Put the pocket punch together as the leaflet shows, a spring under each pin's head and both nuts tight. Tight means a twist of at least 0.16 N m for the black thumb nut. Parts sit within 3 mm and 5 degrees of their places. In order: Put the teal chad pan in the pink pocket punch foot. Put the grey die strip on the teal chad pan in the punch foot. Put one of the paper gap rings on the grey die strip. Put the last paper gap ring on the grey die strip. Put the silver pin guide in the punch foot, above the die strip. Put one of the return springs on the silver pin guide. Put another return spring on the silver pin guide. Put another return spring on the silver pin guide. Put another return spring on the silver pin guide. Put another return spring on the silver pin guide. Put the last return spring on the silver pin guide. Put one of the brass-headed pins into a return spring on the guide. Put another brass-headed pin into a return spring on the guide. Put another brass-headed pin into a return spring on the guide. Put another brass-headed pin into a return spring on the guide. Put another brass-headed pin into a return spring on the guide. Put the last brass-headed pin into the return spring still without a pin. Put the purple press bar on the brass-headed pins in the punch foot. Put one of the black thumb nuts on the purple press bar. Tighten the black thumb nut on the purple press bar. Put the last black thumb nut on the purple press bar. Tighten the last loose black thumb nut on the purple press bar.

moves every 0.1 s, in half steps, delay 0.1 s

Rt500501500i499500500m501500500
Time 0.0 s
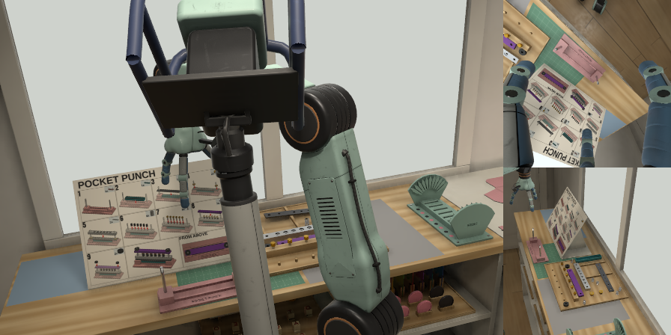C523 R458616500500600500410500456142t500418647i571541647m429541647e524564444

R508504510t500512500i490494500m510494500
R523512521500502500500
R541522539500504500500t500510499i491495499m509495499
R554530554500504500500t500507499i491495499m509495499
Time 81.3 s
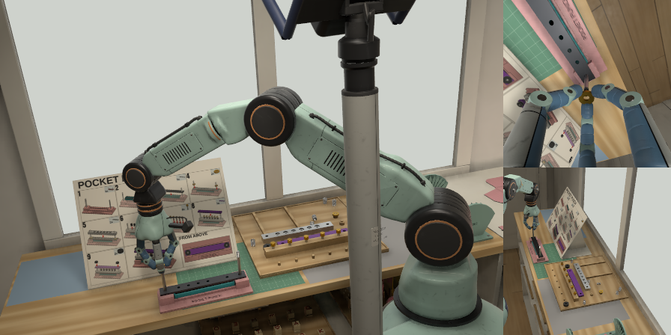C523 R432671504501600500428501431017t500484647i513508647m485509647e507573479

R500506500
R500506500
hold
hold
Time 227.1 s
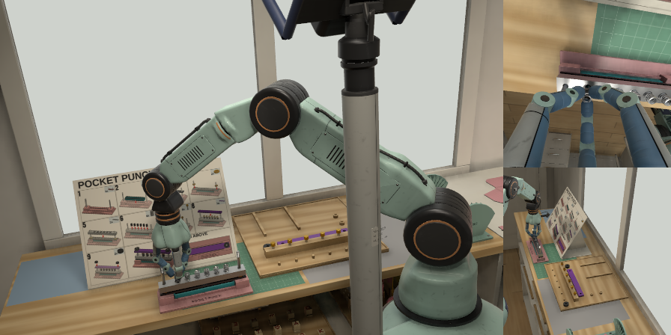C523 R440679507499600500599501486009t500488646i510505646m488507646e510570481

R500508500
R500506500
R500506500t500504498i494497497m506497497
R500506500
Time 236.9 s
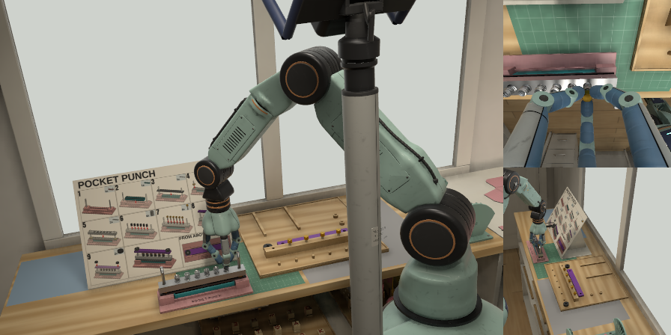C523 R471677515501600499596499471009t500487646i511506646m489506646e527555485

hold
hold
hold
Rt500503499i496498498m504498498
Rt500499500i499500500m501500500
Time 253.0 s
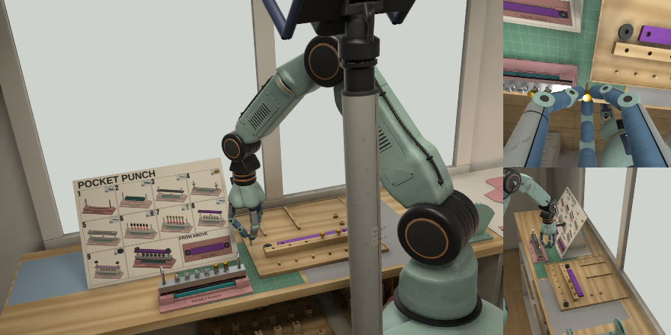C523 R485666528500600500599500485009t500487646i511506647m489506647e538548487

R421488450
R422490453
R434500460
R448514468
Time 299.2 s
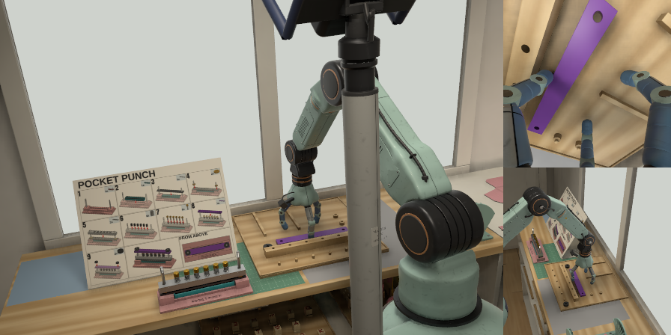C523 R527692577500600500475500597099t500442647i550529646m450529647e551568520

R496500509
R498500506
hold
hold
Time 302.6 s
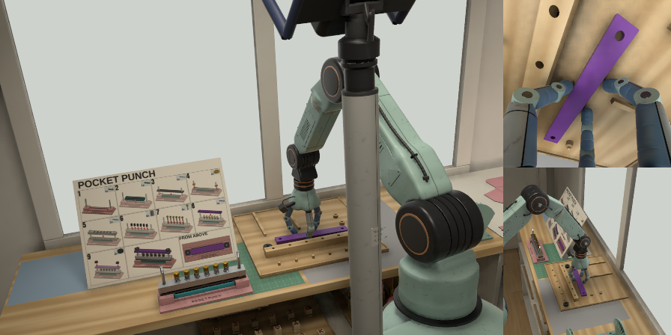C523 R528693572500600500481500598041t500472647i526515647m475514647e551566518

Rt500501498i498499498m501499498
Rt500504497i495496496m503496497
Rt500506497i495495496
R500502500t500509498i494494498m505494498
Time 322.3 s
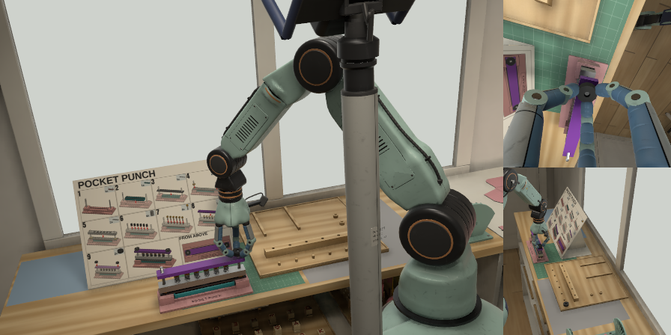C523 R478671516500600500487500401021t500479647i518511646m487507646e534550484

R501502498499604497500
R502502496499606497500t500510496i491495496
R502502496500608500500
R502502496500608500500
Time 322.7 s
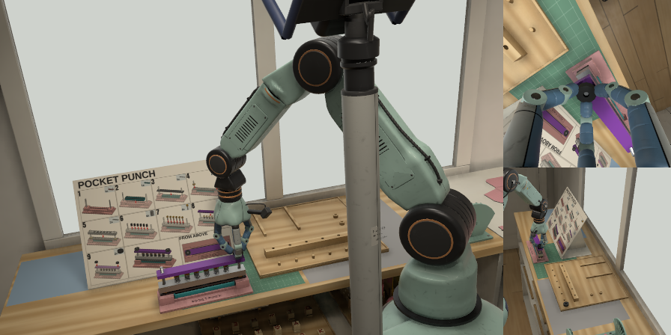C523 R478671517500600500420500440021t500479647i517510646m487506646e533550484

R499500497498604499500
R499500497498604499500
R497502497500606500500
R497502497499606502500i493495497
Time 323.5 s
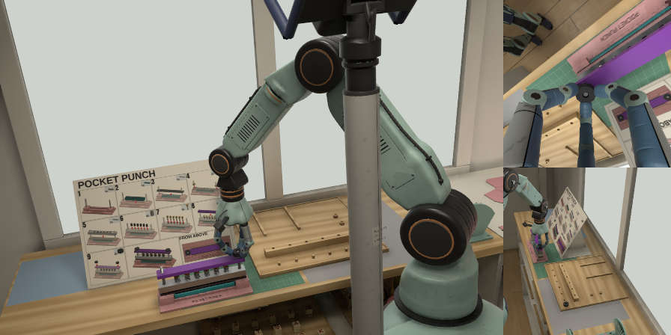C523 R479672518500600500445500583021t500478647i516510646m486506646e534550485

R495500502499606502500i495494497m513496494
R495502502502606501500
R495500502502606501500
R494500504502606501500
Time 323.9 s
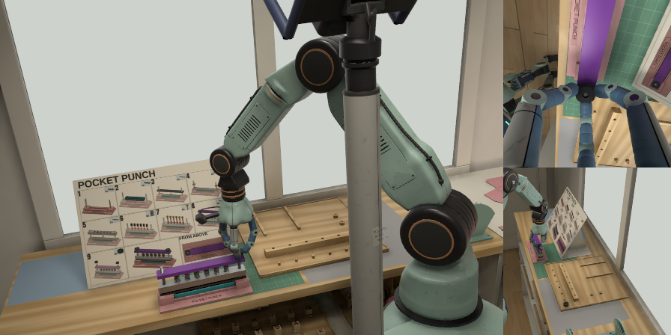C523 R480672517500600500521500598021t500478647i515510646m486507646e534550485

R494502504500608500500
R497502501499606502500
R497500501502604501500t499510496m511493494
R498500504500604500500
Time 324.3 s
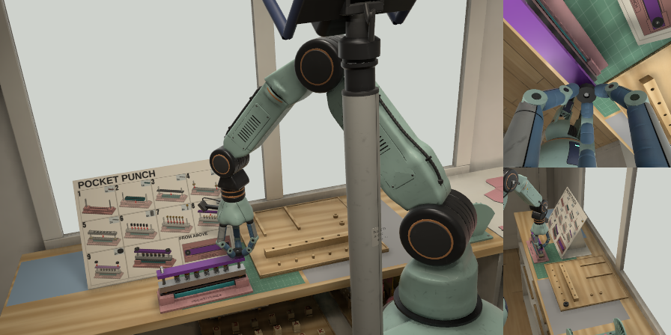C523 R480672517500600499585501552021t500479646i517510646m487508646e534550485

R498502504500606500500
R498502504500582500500
R500500504500538500500
hold
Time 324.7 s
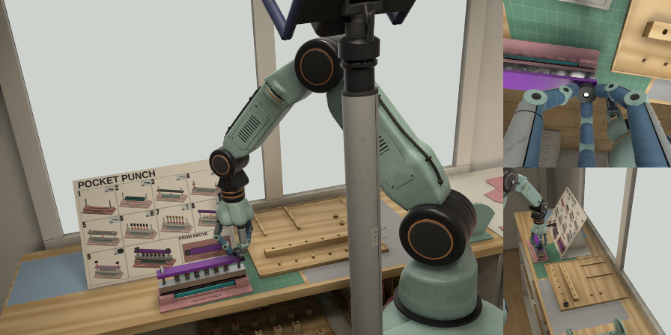C523 R480672517500600500598500483021t500479647i517510646m486507646e534550484

hold
Rt499508497i495495498m509495496
R500500506502498501500t500503499i498498499m503498499
R499500508502488501500t500499500i501501500m499501500
R500500506500452500500t500497500i503501500m498501500
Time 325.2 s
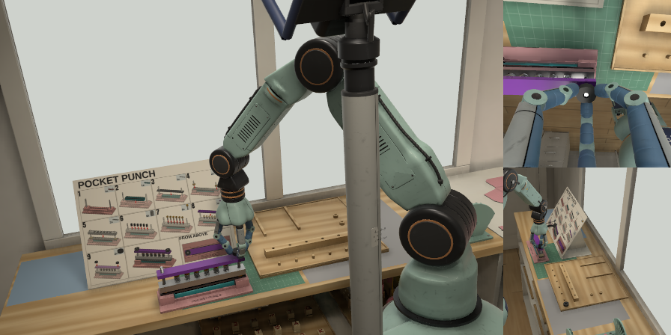C523 R480672517500600500598500478022t500479647i516510646m485508647e534550484

R500500504500414500500t500497500m499501499
R501500503502394501500
R499500502502394501500t500501500
R499500502500394500500t500501500
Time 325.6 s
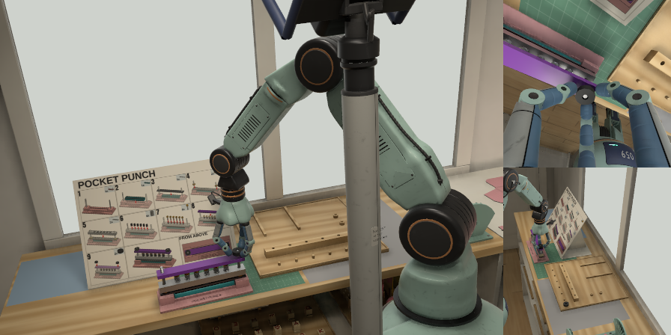C523 R480672518499600500595501533028t500476647i519511646m482509647e534550485

R501500503499396502500
R501500503499394502500m500501500
R502500501500394500500
R502500501500394500500
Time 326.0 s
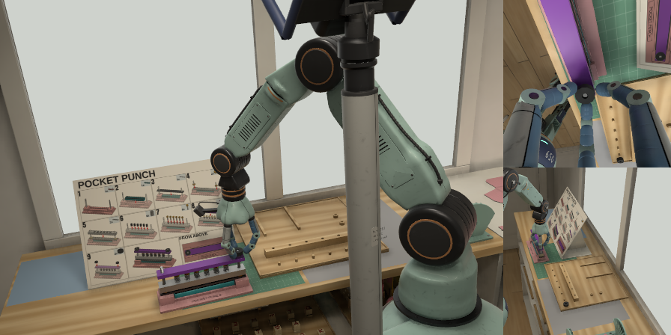C523 R480672518499600499541501591028t500476647i519511646m483509646e534550485

R501500503499396502500
R499500502499392502500m497501500
R499500502502394501500
R501500503502394501500
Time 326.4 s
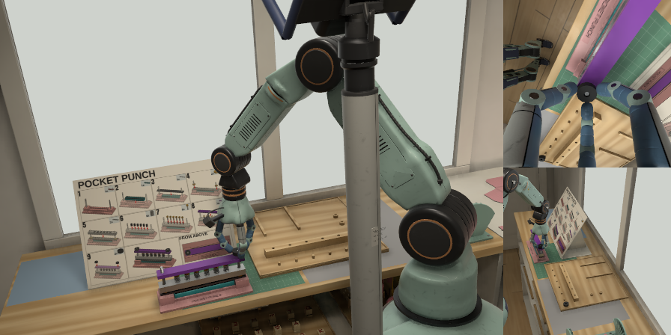C523 R480672519499600498463501593029t500476647i519512646m482510646e534550485

R501500503500394500500
R502500501500394500500
R502500501500394500500
R504500502500394500500i499495499
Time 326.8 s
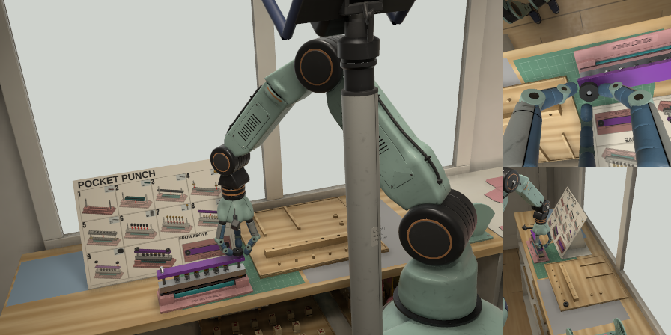C523 R480672519499600499407500536032t500476647i520515647m480511646e534550486

R504502502500394500500i499494499
R503502503500394500500i498493499
R503500503500396500500i498492498
R501500503500394500500i497491498
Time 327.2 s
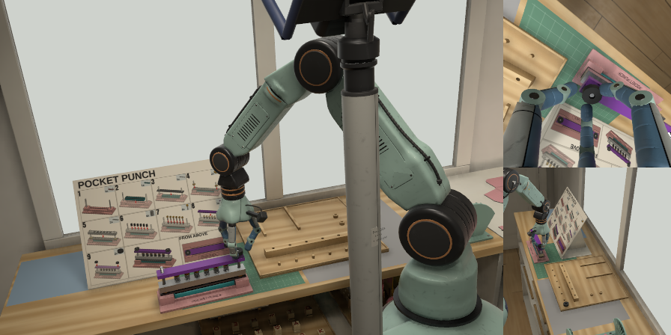C523 R480672519500600498409499458033t500476647i521516647m480511646e534550486

R501500503501392503500
R501500503501392503500i495494498
R499500502502392501500
R499500502500394500500i497499499
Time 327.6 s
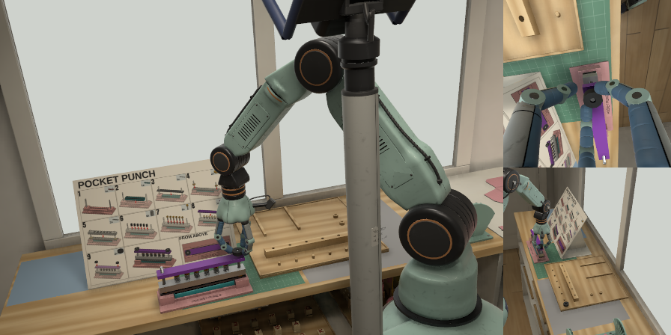C523 R480671520500600499468499405030t500476647i520508646m478510647e534550486

R502500501500394500500i500503501m503502500
R504500502502392501500i501505501m504502499
R504502502502402501500i502504501
R504502500500438500500m508502499
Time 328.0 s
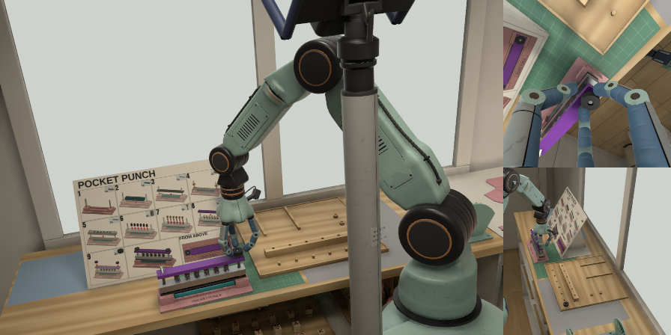C523 R480671520500600500546500411031t500476647i518509646m474509647e534550486

R506500500500480500500m510502498
R506500502m511502498
Rm512502497
Rm514502497
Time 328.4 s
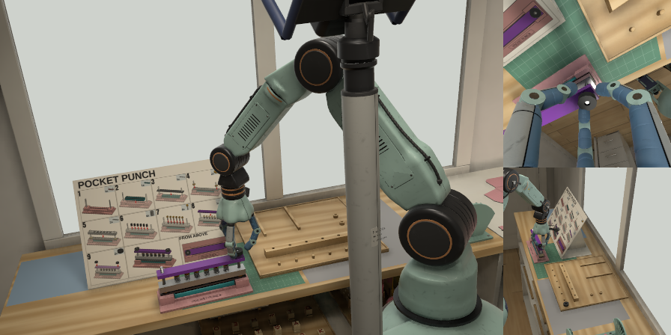C523 R480671520500600500569500428034t500476647i519511646m473511648e534550486

Rm515501496
Rt500506500i497498501m509501498
R503502503501504498500m505499499
R501502503t500506500i496498500m503498499
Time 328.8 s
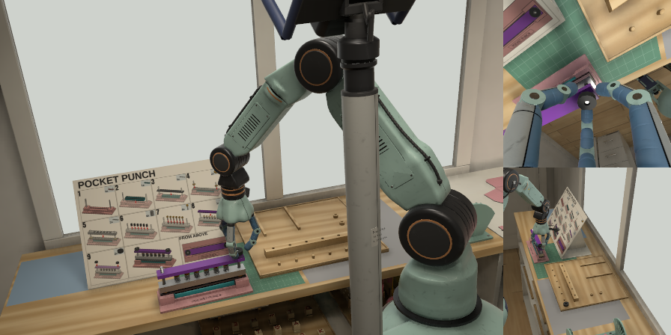C523 R480671520500600500569500428032t500478647i519511646m475514648e534550486

R500500500500506500500t500506500i495497500
R500500500500514500500t500506500i495497500
R501502503500550500500t500506500i495497500m503498499
R501502503500588500500t500501500i495497500
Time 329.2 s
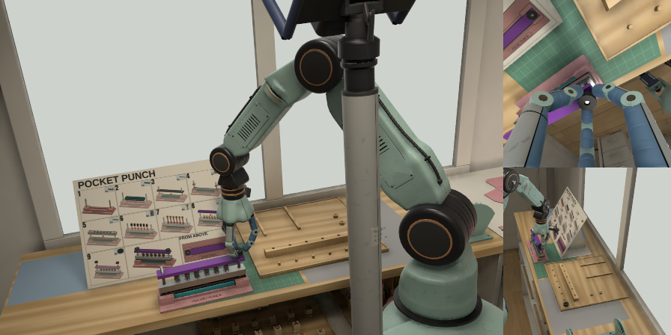C523 R480671520500600500565500424023t500486647i514508647m474515648e534550486

R500500500500604500500t500500499i495497499
R498500499500608500500t500504498i495498497m506494497
R497500501500608500500t500508497i490496495m510492496
R497500501500610500500t500510496i486495492m513492495
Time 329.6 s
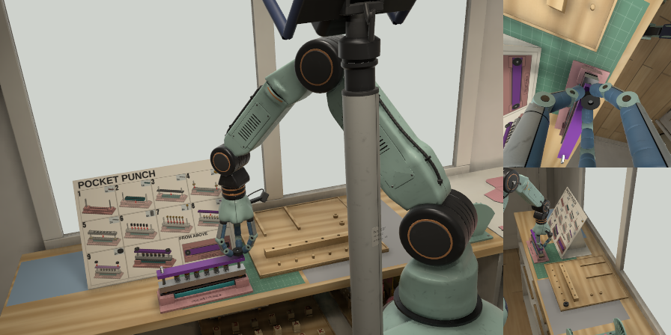C523 R480671520500600500498500400020t500488646i514504648m476514647e534550486

R498500499500610500500i484497492
R498500499499608502500i483499493m508496497
R496500498499610502500t500506497i483502494
R496498500500610500500i483504494
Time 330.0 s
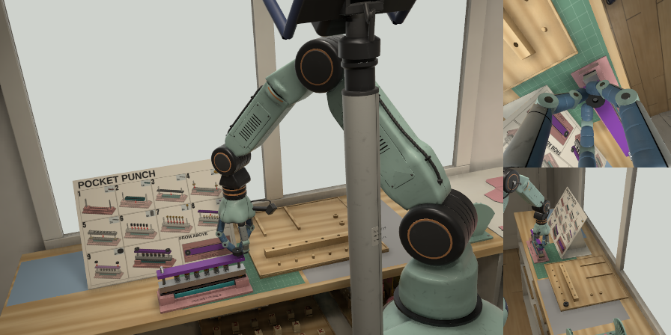C523 R481672520500600500425500433011t500493645i514498646m483510645e534550486

R496498500500608500500i482506494
R494498500500610500500
R496498500499610502500t500504498i486502495m504498499
R497498503501610503500i487502495m504498498
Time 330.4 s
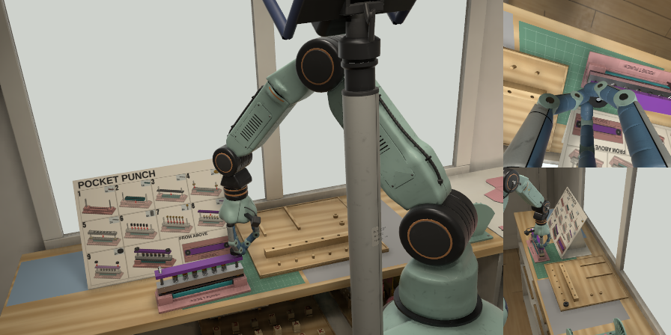C523 R481672520500600500400500509005t500496644i511497645m486508643e535550486

R497500503502610501500
R497500503500608500500t500504498i486503495m502499499
R497502503500610500500t500499503i494508502m497502504
R499502502500476500500t500499503
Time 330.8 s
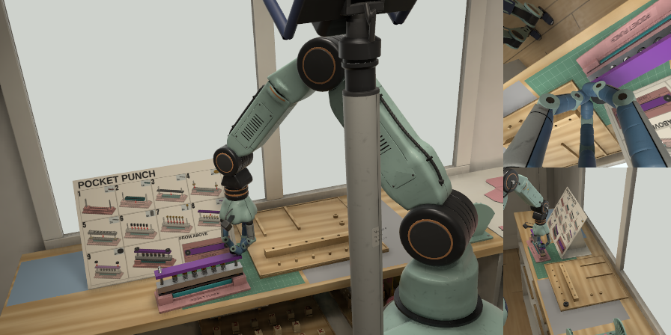C523 R482671519500600500438500579002t500496644i511495644m489506642e535549485

Rt500500502i493507502m498501504
Rm502499501
Rm504498500
Ri492504499m505497500
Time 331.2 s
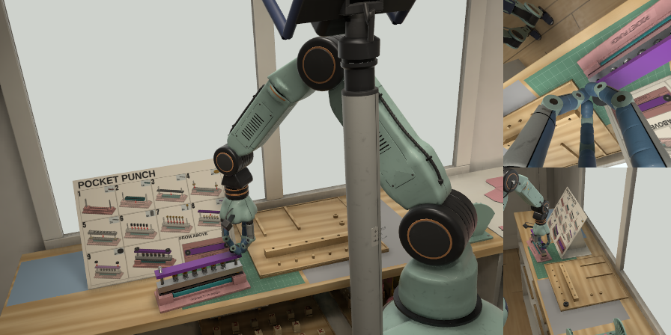C523 R482671520499600500430499572005t500496647i511498648m487508647e535549485

R497500501m504497500
R497494501m505497500
R499486502m505497499
R499476502m506497499
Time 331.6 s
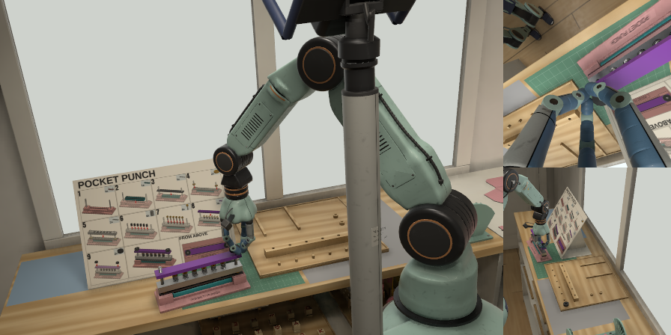C523 R482671520499600500430500572002t500495647i511498649m491505647e536549485

R500474500t500504498i488501495m506497496
R498486499t500507496i485498493m509495494
R498496499t500509495i482497491m511493492
R500500500t500509495i481496490m512492492
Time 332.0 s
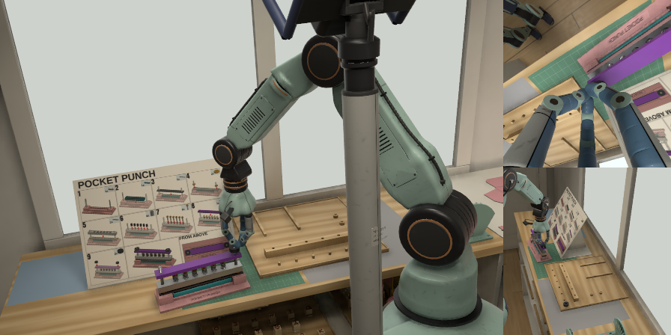C523 R481666520499600500430499572000t500496646i510499648m493505647e537547484

Rm511492493
R497500501t500507496i483495491
R482500508t500499498i492499494m503496496
R469498511500492500500t500485500i505507498m491503499
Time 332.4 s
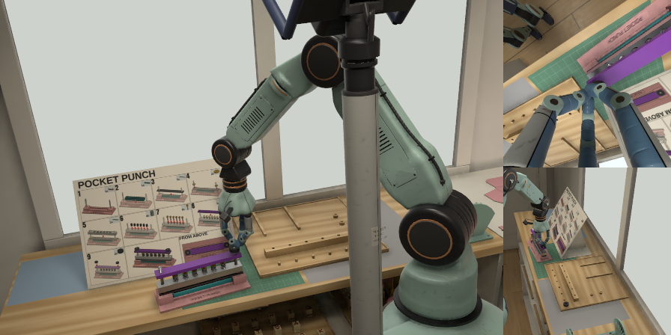C523 R481666520500600500430499572000t500497646i510499648m493506647e537547484

R477500508500454500500t500480501i514512499m484508500
R493500501500418500500t500481501i512514500
R501500498502404501500t500489501m490506501
R501500498502400501500
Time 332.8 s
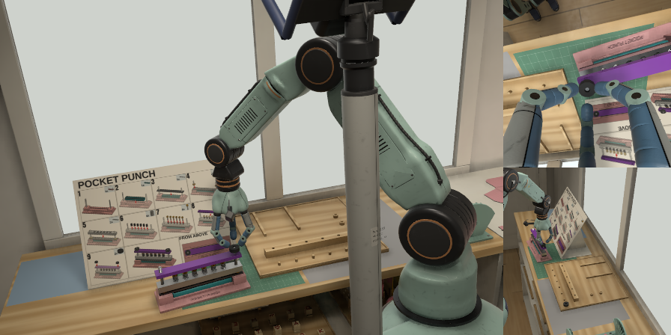C523 R477666521500600500407500537031t500476646i521511646m479512646e535549485

R500500500501402498500
R499500502501402498500t500499500
R500500500500400500500
R501500498500400500500
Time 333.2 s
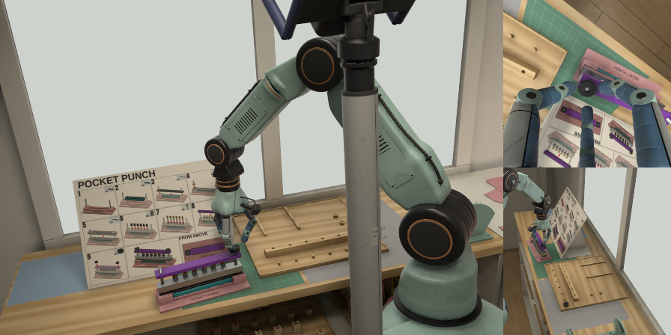C523 R477666521500600500407500463038t500473647i523514646m477514646e535549485

R500500500500402500500
R500500500502402501500
R500500500502400501500
R500500500501400498500
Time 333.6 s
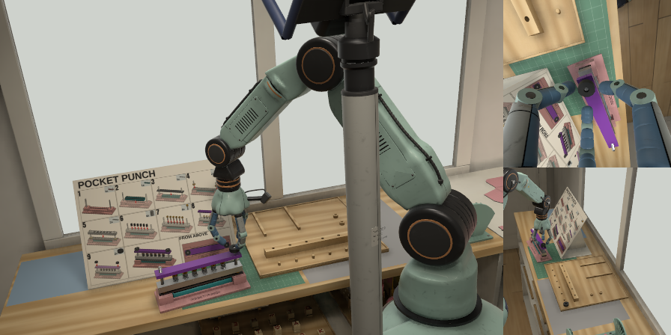C523 R477666521499600501458500409038t500473647i523514646m477514647e535549485

R500500500501402498500
R500500500500400500500
R500500500500400500500
R502500501502412501500
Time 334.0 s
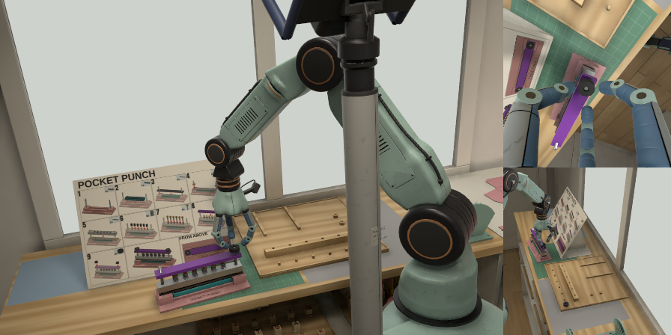C523 R477666521499600500533500405038t500473647i523514646m477514647e535549485

R500500500502448501500
R500500500500484500500
hold
R500500500500500500500
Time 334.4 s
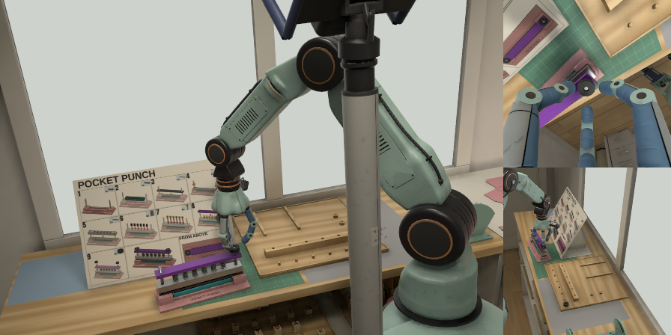C523 R477666521499600500561501421038t500473647i523514646m477514647e535549485

R500502500
R500512500
R501520503
R501520503
R499516502
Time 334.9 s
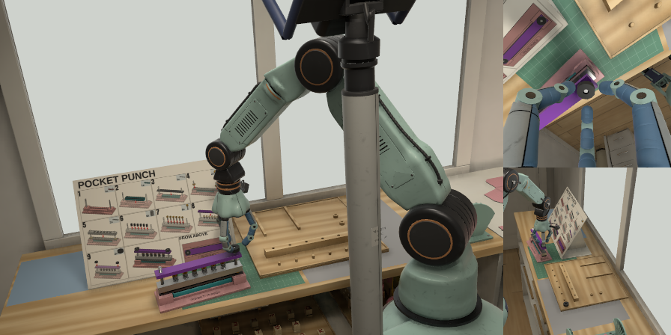C523 R477669521499600500561501421038t500473647i523514646m477514647e534550485

R500512500
R500508500
hold
hold
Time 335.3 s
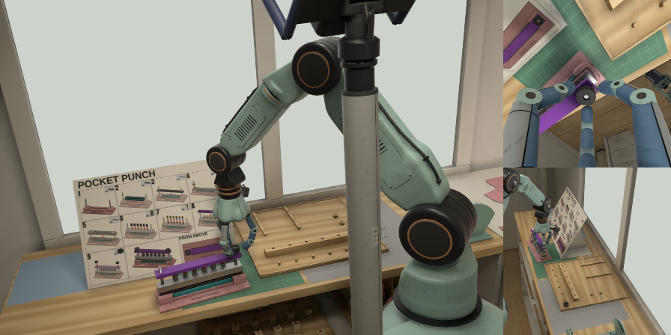C523 R477671522499600500561501421038t500473647i523514646m477514647e533551486

Rt500502500i499500500m501499500
Rt500505500i496498500m504498500
Rt500505500
Rt500505500i496497500m504498500
Rt500505500i496497500m504497500
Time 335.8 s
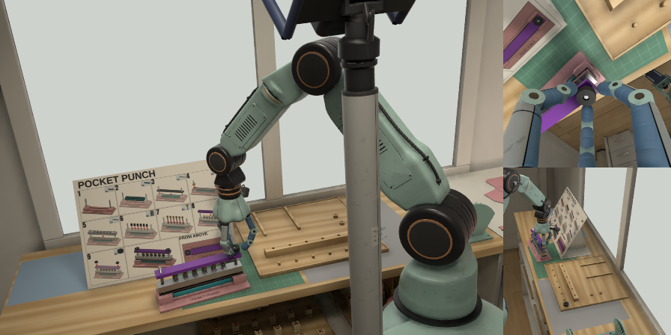C523 R477672522499600500561501421031t500477647i521512647m479512647e533551486

Rt500505500i496497500m504497500
Rt500500499i496498500m504497500
Rt500499499i496498500m500500499
Rt500505498i497498498m504498498
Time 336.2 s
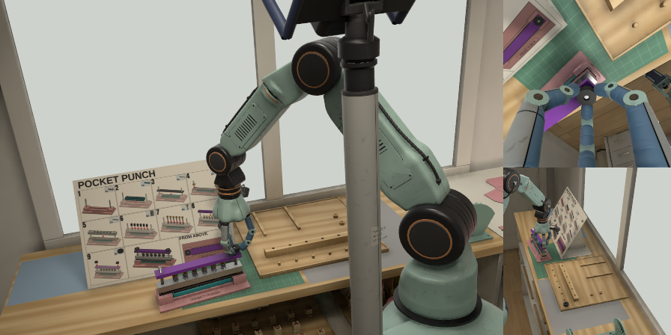C523 R477671522499600500561501421024t500479647i517509647m482510647e533551486

Rt500509497i493496496m508495496
Rt500509497i492496496m509495496
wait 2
R501500498500510500500
R501500498500548500500
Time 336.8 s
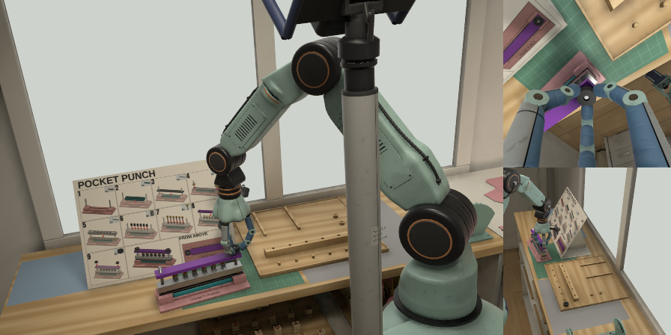C523 R477672522499600501561501420022t500481646i516509646m483510646e533551486

R500500500500586500500
R500500500497604501500t500509497i491496496m509494496
R500500500497606501500i490496495m510493495
R500500500498608499500t500510496i489495495m511492495
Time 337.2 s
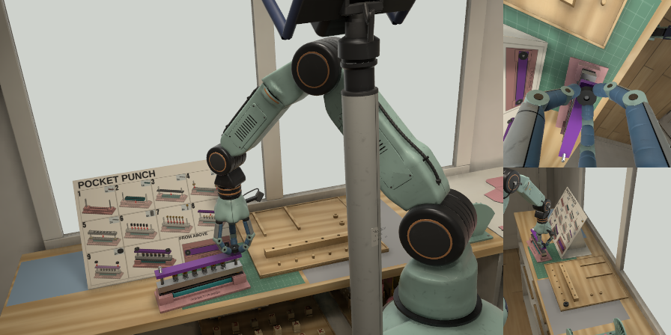C523 R477672522499600500501500400022t500482647i516509646m483511646e533551486

R500500500500604500500
R500500500500606500500
R500500500499606502500
R500500500497606501500
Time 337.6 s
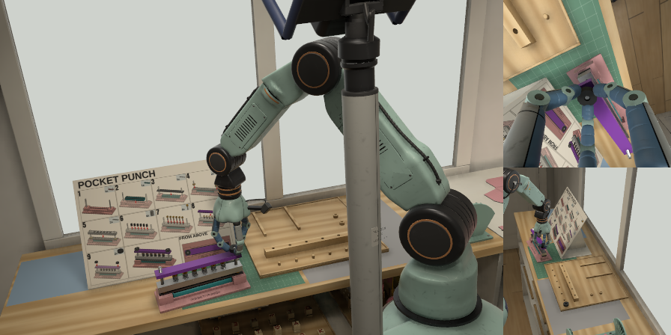C523 R477672522499600501429500430021t500482646i516509646m483511647e533551486

R500500500498606499500
R499500502498606499500
R499500502499606502500
R502500501499606502500
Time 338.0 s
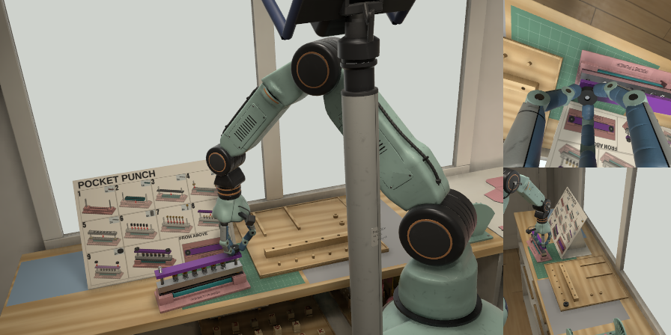C523 R477672521499600500400499503021t500482646i517509647m484511647e533551486

R502500501500606500500i488496494m510491494
R501500503498606499500
R502500501497606501500
R502500501499606502500
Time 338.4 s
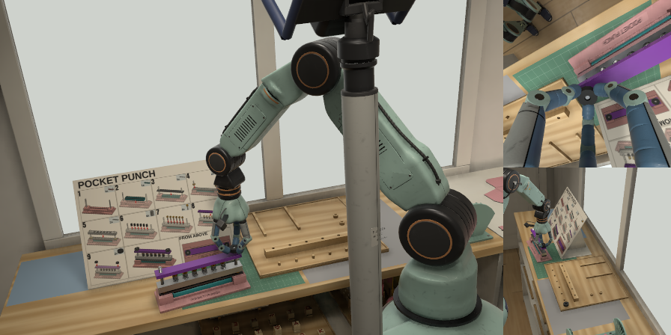C523 R477672521499600500432499574021t500482646i517509646m484511646e533551486

R502500501500606500500
R502500501500606500500
R502500501500606500500
R502500501497604501500i486496494m509490494
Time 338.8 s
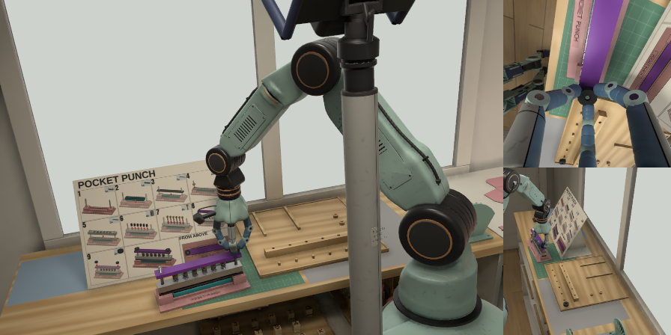C523 R477672521499600501507499600021t500482646i517509646m484511646e533551486

R503500499497606501500
R503500499500606500500
R501500498500606500500
R501500498500606500500
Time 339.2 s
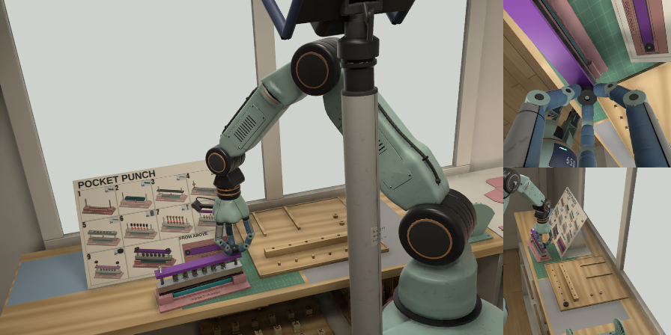C523 R477672522499600501577500564021t500482647i516509646m484510646e532551486

R501500498498604499500
R501500498497604501500
R501500498499596502500i488496494
R502500496500558500500
